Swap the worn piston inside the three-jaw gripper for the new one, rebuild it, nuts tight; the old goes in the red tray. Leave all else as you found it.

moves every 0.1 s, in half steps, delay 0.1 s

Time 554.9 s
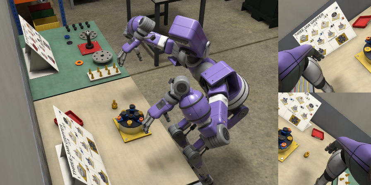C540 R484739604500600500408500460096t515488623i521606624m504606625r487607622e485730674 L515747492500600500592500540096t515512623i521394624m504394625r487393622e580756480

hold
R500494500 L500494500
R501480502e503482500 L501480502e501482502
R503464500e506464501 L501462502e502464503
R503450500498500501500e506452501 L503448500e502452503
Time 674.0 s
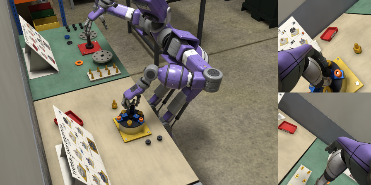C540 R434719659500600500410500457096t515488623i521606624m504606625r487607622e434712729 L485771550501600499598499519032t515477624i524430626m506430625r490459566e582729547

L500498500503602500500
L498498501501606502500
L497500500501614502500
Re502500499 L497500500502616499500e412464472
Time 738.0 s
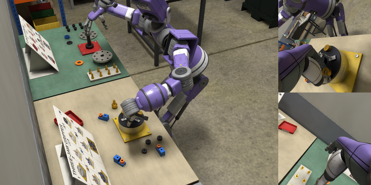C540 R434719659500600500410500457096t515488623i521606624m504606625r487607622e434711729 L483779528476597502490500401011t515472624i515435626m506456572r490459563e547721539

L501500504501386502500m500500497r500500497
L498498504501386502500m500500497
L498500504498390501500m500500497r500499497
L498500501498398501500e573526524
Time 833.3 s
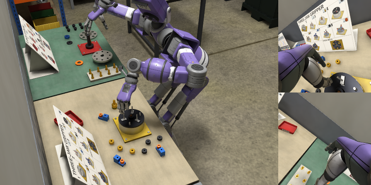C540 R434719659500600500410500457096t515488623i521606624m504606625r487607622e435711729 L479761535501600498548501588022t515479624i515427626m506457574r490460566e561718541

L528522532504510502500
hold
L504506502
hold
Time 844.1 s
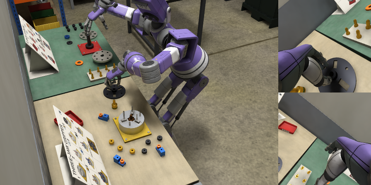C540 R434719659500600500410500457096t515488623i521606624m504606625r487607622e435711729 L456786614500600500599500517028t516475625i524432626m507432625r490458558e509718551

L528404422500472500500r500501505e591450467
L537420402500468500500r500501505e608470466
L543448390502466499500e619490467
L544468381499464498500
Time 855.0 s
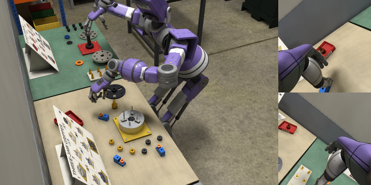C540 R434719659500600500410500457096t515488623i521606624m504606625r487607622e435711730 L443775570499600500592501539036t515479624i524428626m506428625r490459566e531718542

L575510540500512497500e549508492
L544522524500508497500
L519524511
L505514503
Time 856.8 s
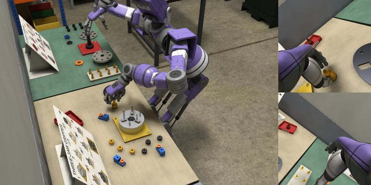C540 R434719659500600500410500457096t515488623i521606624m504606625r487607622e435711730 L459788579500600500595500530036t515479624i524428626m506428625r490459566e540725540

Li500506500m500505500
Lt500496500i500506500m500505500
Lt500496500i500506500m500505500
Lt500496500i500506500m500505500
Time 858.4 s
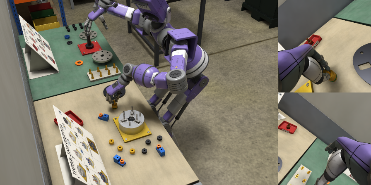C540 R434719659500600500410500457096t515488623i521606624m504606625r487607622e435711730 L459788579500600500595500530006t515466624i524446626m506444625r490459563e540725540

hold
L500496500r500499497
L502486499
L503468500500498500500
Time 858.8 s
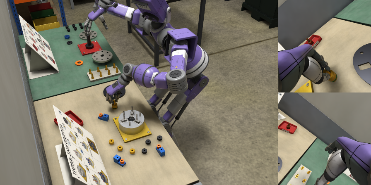C540 R434719659500600500410500457096t515488623i521606624m504606625r487607622e435711730 L459788579500600500595500530006t515466624i524447626m506444626r490459560e540725540

L503446500500494500500t502487496i499507497m500506497r500499498e503472500
L505426496500488500500t502485495i498508497m500507496r500499498e504466502
L507404487500478500500t502484495i498508497e510460503
L516394472500472500500r500499499e518460504
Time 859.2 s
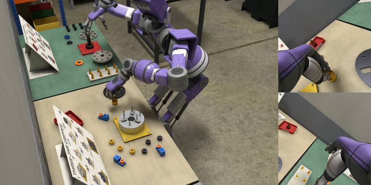C540 R434719659500600500410500457096t515488623i521606624m504606625r487607622e435711730 L459778579500600500594500534005t515466624i524447626m507444626r490458557e541720540

L529400452500468500500e535470503
L542412431500464500500m499508496e552482502
L556440413500462500500e572498502
L564466404499464498500
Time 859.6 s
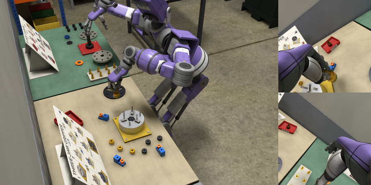C540 R434719659500600500410500457096t515488623i521606624m504606625r487607622e435711729 L465758570499600500584500554005t515465624i524447626m507444625r490457556e549715540

L568488396499466498500
L565504398499468498500
L555530414499474498500
L545554434499482498500
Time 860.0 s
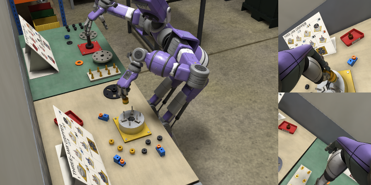C540 R434719659500600500410500457096t515488623i521606624m504606625r487607622e435711730 L478754550499600500569500573005t515465624i524447626m507444625r490457556e566719541

L522562467500492500500
L507560489
L498546501
L500532503
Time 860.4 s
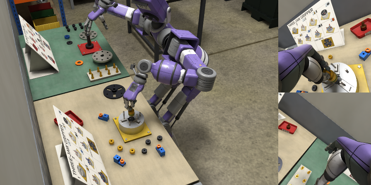C540 R434719659500600500410500457096t515488623i521606624m504606625r487607622e435711730 L484766541500600500562500578005t515465624i524447626m507444625r490457556e574725543

hold
L500504500
hold
hold
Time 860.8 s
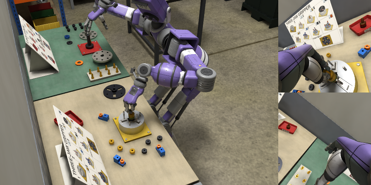C540 R434719659500600500410500457096t515488623i521606624m504606625r487607622e435711729 L484770541500600500562500578005t515465624i524447626m507444625r490457556e574725543

hold
L498500501
L497502500
L496504498
L499504498
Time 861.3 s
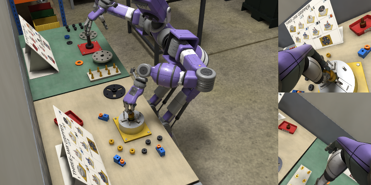C540 R434719659500600500410500457096t515488623i521606624m504606625r487607622e435711729 L484771541500600500562500578005t515465624i524447626m507444625r490457556e573725543

L500506500
L500508500
L500508500
L500508500
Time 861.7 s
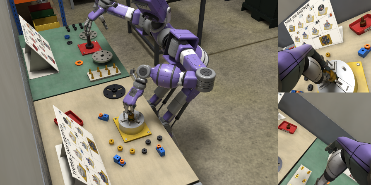C540 R434719659500600500410500457096t515488623i521606624m504606625r487607622e435711729 L483772541500600500562500578005t515465624i524447626m507444625r490457556e573726543

L500508500
L501508502
L503508500
L503508500
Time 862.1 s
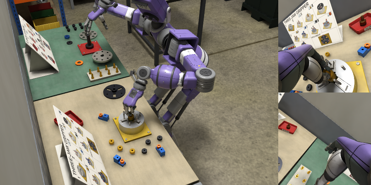C540 R434719659500600500410500457096t515488623i521606624m504606625r487607622e435711729 L483774541500600500562500578005t515465624i524447626m507444625r490457556e573726543

L502508499
L500508500
L500508500
L501508502
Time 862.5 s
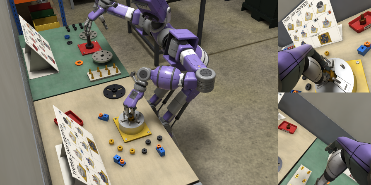C540 R434719659500600500410500457096t515488623i521606624m504606625r487607622e435711729 L484776541500600500562500578005t515465624i524447626m507444625r490457556e574726543

L501508502
L500508500
L500508500
L500508500
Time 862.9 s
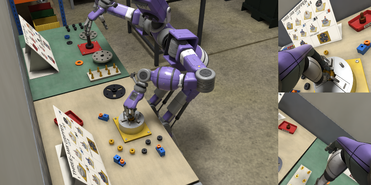C540 R434719659500600500410500457096t515488623i521606624m504606625r487607622e435711729 L484778541500600500562500578005t515465624i524447626m507444625r490457556e574726543

L500510500
L500508500
L500504500
L500502500
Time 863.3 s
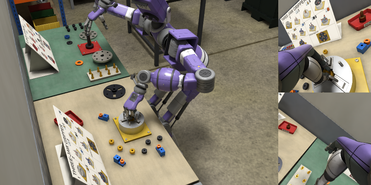C540 R434719659500600500410500457096t515488623i521606624m504606625r487607622e435711729 L484780541500600500562500578005t515465624i524447626m507444625r490457556e574727543

hold
hold
L500498500
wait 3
L500502500t502488496i498507497m499507497
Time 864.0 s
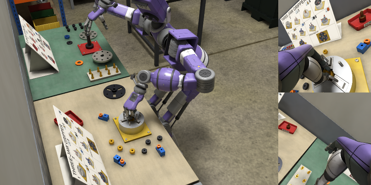C540 R434719659500600500410500457096t515488623i521606624m504606625r487607622e435711729 L484780541500600500562500578005t515465624i524447626m507444625r490457556e574727543

Lt501495499i499503499m500503499
Lt500501500i500499500m500499500
Lt500501500i500498500m500498500
Lt500501500i500498500m500498500
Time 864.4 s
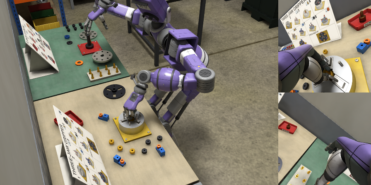C540 R434719659500600500410500457096t515488623i521606624m504606625r487607622e435711729 L484780541500600500562500578008t515467625i524446626m506444626r490457556e574727543

Lt500502500i500497500m500497500
Lt500504500i500493500m500494500r500501501
Lt500510500i500484500m500490500r500502505
Lt500510500i500480499m500488500r500501505
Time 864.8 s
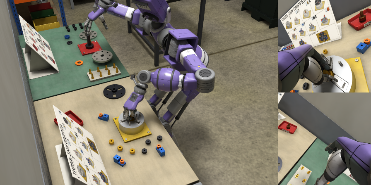C540 R434719659500600500410500457096t515488623i521606624m504606625r487607622e435711729 L484780541500600500562500578016t515470625i524442626m506439625r490457557e574727543

Lt500506500i499482498r500501505
Li499485499m500496500r500501505
Li500486500r500501504
Li501487502r500501503
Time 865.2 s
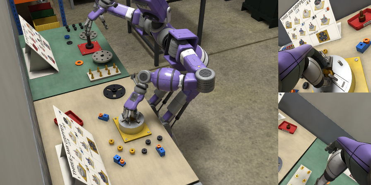C540 R434719659500600500410500457096t515488623i521606624m504606625r487607622e435711729 L484780541500600500563500578034t514478625i522431623m506429625r490459564e574727543

hold
L496496495i502487503
L496480495
L496462495i503487503
L496448498
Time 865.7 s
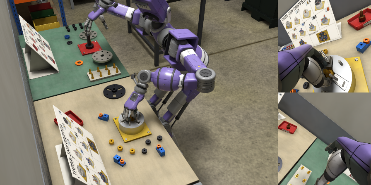C540 R434719659500600500410500457096t515488623i521606624m504606625r487607622e435711729 L484779541500600500562500578035t514478625i523427624m506429625r490460566e574727543

L497444502i500504501
L489450529500506500500i499510500
L479458560500514500500i499510499
L466476590500522500500i500506499
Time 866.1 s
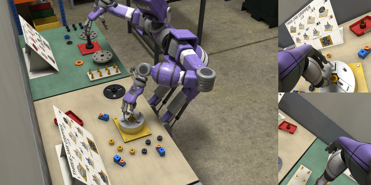C540 R434719659500600500410500457096t515488623i521606624m504606625r487607622e435711729 L483768543500600500563500577038t514478625i524422626m506429625r490460566e573725543

L457490610500526500500
Re500502500 L455500617500530500500i500501500e416472487
L454500620500534500500
L457498617500536500500
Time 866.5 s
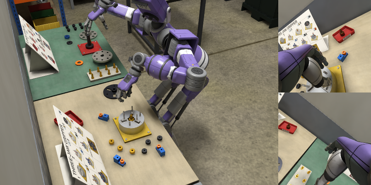C540 R434719659500600500410500457096t515488623i521606624m504606625r487607622e435711729 L475765564499600500576501565035t514478625i524428625m506429625r490460566e559721540

L460500621502538499500
L459504619502538499500
L459510619502538499500e388478522
L458522615501534502500
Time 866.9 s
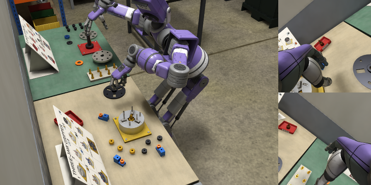C540 R434719659500600500410500457096t515488623i521606624m504606625r487607622e435711729 L466765588500600500590500543035t514478625i524428626m506429625r490460566e538716541

L458536609501532502500
L465560591503528500500
L472574568501524502500e429538530
L485574540501518502500
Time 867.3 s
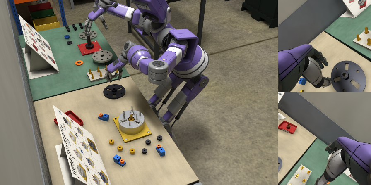C540 R434719659500600500410500457096t515488623i521606624m504606625r487607622e435711729 L458773610500600500598500521035t514478625i524428626m506429625r490460566e516717547

L495562517
L500536500
L502514499500500500500
hold
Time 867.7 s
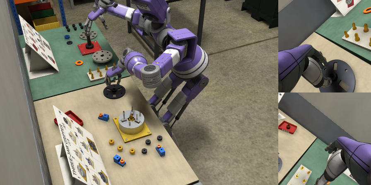C540 R434719659500600500410500457096t515488623i521606624m504606625r487607622e435711729 L456785615500600500599500513035t514478625i524428626m506429625r490460566e510724549

hold
hold
hold
L497524500500496500500t501504500i500496500m500495500
L496548501500492500500
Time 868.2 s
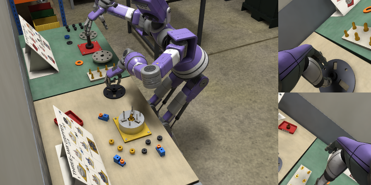C540 R434719659500600500410500457096t515488623i521606624m504606625r487607622e434711729 L456785615500600500599500513035t514478625i524428626m506429625r490460566e510724549

L497554502i500496500e488532507
L498544501e494524505
L500524500t500501500e498512501
hold
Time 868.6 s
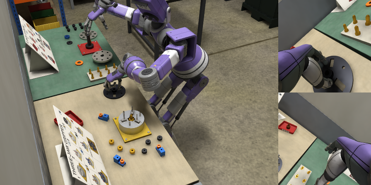C540 R434719659500600500410500457096t515488623i521606624m504606625r487607622e435711729 L456794615500600500599500517043t515482625i524424626m506424625r490460566e508730551

hold
hold
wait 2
Lt500494500i500506500m500505500
hold
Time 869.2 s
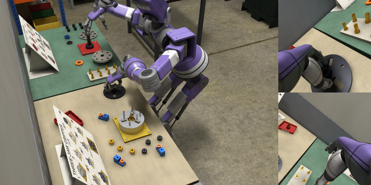C540 R434719659500600500410500457096t515488623i521606624m504606625r487607622e435711729 L456795615500600500599500517044t515482625i524424626m506424625r490460566e508731551

Lt500494500i500506500m500505500
Lt500495500i500506500m500505500
Lt500495500i500506500m500505500
Lt500495500i500506500m500505500
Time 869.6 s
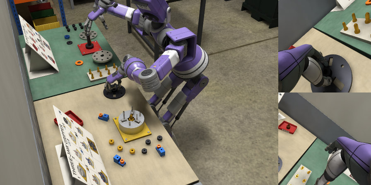C540 R434719659500600500410500457096t515488623i521606624m504606625r487607622e435711729 L456795615500600500599500517031t515476625i524431626m506430625r490460566e508731551

Lt500500499i500506500m500506500
Li500501500m500506500
Lt500493499i499504499m500502499
Lt501481496i499507498m500504498r500500498
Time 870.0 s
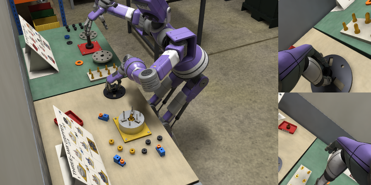C540 R434719659500600500410500457096t515488623i521606624m504606625r487607622e435711729 L456795615500600500599500517025t515476625i524436626m506436626r490460566e508730551

Lt502473492i498511496m499508495r500500497
Lt502479494i498510497m499508497
Lr500500497
L500492500t502480494m500509497r500500497
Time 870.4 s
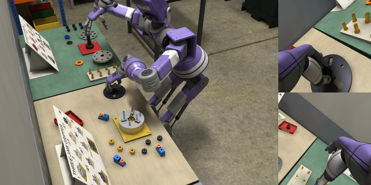C540 R434719659500600500410500457096t515488623i521606624m504606625r487607622e435711729 L456796615500600500599500517022t515473624i524436626m506435625r490460563e508731551

L500480500i499511496m500509496
L500456497500496500500t502478493i498512496m500510496r500499497
L501430492500490500500t503476492i498513496m500511495
L507406479500482500500t503473491i498514496m500512495r500499497e515444493
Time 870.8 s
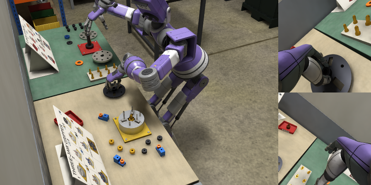C540 R434719659500600500410500457096t515488623i521606624m504606625r487607622e435711729 L456792615500600500598500518022t515473624i524436626m506435625r490460560e508728550

L513390462500476500500i498514495e531428488
Re500500500 L521394440500470500500t503474491r500499498e555434480
L531412417500466500500e579454471
L541432397500462500500e601476464
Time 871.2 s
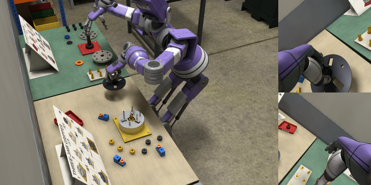C540 R434719659500600500410500457096t515488623i521606624m504606625r487607622e435711730 L458772608500600500594500533022t515472625i524436626m507435625r490458557e515716548

L546456387500462500500e609496468
L545476383499462498500e609510473
L547488379499462498500e612516481
L544496381499462498500e603520488
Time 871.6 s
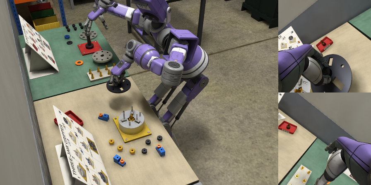C540 R434719659500600500410500457096t515488623i521606624m504606625r487607622e435711730 L467761585499600500582500557022t515472625i524436625m507435625r490458556e537714541

L543498377499462498500e600522495
L545500373499466498500
L545504373500468500500
L540502389498474501500
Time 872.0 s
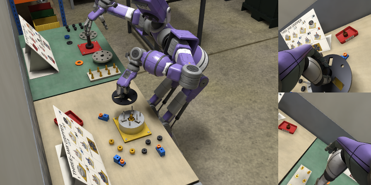C540 R434719659500600500410500457096t515488623i521606624m504606625r487607622e435711730 L476761560500600501565500576022t515472625i524436625m507435625r490458556e558719540

L532500414497482500500
L521504446497490500500
L510512474
L504516492500498500500
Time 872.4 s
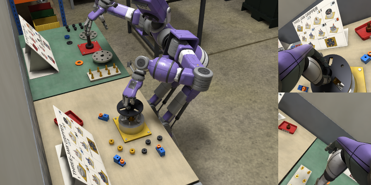C540 R434719659500600500410500457096t515488623i521606624m504606625r487607622e435711730 L483762542500600500554500584022t515472625i524436625m507435625r490458556e570723542

hold
hold
hold
hold
hold
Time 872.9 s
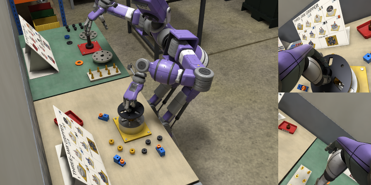C540 R434719659500600500410500457096t515488623i521606624m504606625r487607622e435711729 L484764541500600500553500585022t515472625i524436625m507435625r490458556e570724542

hold
L500496503
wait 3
L500506500
L500514500
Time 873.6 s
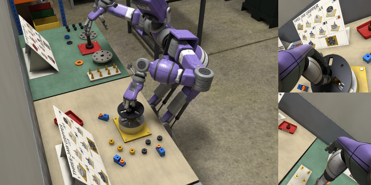C540 R434719659500600500410500457096t515488623i521606624m504606625r487607622e435711729 L484764541500600500553500585022t515472625i524436625m507435625r490458556e570724542

L500522500
L500526500
L500526500
L500520500
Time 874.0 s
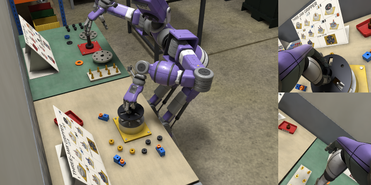C540 R434719659500600500410500457096t515488623i521606624m504606625r487607622e435711729 L484768541500600500553500585022t515472625i524436625m507435625r490458556e571725542

L501512502
Lt504474491r500499500
hold
hold
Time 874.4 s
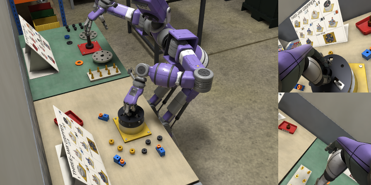C540 R434719659500600500410500457096t515488623i521606624m504606625r487607622e435711729 L484772541500600500553500585022t515472625i524436625m507435625r490458556e571725542

L500500500
L500502500
L500506500
L500510500
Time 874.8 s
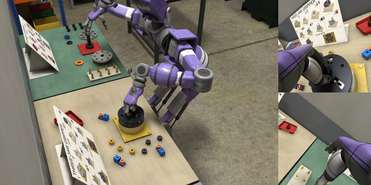C540 R434719659500600500410500457096t515488623i521606624m504606625r487607622e435711729 L484772541500600500553500585022t516472625i524436625m507435625r490457556e571725542

L502510499
L502510499
L500508500
L498508501
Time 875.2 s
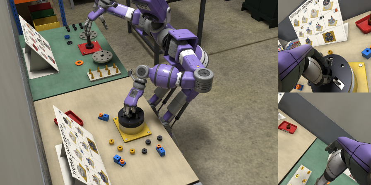C540 R434719659500600500410500457096t515488623i521606624m504606625r487607622e435711729 L484774541500600500553500585022t516472625i524436625m507435625r490457556e571726542

L498510501
L500510500
L500510500
L500510500
